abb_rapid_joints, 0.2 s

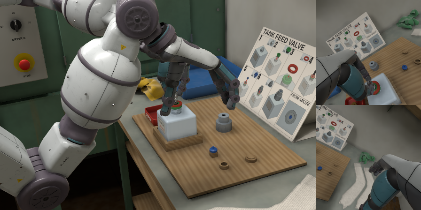R joints 38 -23 -10 128 -27 -111 -7, 601 -33 324, 1 0 -100, 100 0 1, 119, tips 21 -13 152, 30 130 154, 6 130 155. L joints 82 73 -84 119 40 -62 70, 632 361 187, -1 0 -100, -98 -17 1, 4, tips 21 -39 153, 24 -72 155, 9 -55 79. Torso joints 521. Base. Camera 388 -864 732, 13 89 -43, 98 -18 -7
T_ROB_R: MoveAbsJ [37.7,-23.3,-9.9,127.6,-27.1,-111.4,-7.3], vmax, fine, tool0;
T_ROB_R: g_MoveTo 119.0;
T_ROB_R: Set_thumb [21.3,-13.5,151.9];
T_ROB_R: Set_index [30.0,129.6,153.6];
T_ROB_R: Set_middle [5.7,130.3,154.5];
T_ROB_L: MoveAbsJ [82.0,72.6,-83.9,119.3,40.1,-62.0,70.0], vmax, fine, tool0;
T_ROB_L: g_MoveTo 3.6;
T_ROB_L: Set_thumb [21.5,-39.5,152.8];
T_ROB_L: Set_index [24.1,-71.6,155.0];
T_ROB_L: Set_middle [8.5,-55.4,78.5];
Set_torso [520.7];
Set_base [0.0,0.0,0.0];

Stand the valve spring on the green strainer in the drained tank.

T_ROB_L: MoveAbsJ [81.5,73.4,-83.6,118.9,40.8,-59.2,70.3], vmax, fine, tool0;
T_ROB_L: g_MoveTo 0.0;
T_ROB_L: Set_thumb [22.2,-47.5,150.3];
T_ROB_L: Set_index [25.1,-63.9,151.8];
T_ROB_L: Set_middle [8.5,-55.3,78.4];
Set_base [0.0,0.1,0.0];
